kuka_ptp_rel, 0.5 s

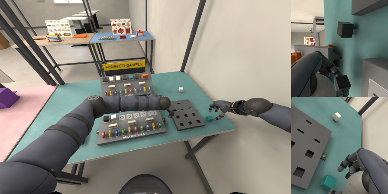R joints 72 90 -86 118 62 -46 36, 468 -404 72, 0 0 -100, 100 6 0, 25, tips 15 19 124, 15 75 125, 7 43 74, -10 40 66, -22 39 60. L joints 73 1 -96 79 21 -95 47, 596 -11 38, 25 65 -72, -93 36 0, 12, tips 15 -27 124, 15 -64 125, 6 -43 65, -10 -41 58, -21 -40 52. Torso joints 691. Base. Head 0 45. Camera 132 0 555, 71 0 -71, 0 -100 0

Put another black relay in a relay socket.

R: PTP_REL {A1 0.05, A2 -0.02, A3 0.05, A4 0.00, A5 0.09, A6 -0.10, A7 -0.05}
L: PTP_REL {A1 3.48, A2 0.65, A3 2.27, A4 2.83, A5 2.80, A6 -2.83, A7 -1.89}
L: GRIP(0.0)
L: SET_middle({middle_x 0.1, middle_y -1.5, middle_z -2.7})
L: SET_ring({ring_x 0.4, ring_y -1.0, ring_z -1.0})
L: SET_little({little_x -0.9, little_y -2.2, little_z -2.0})
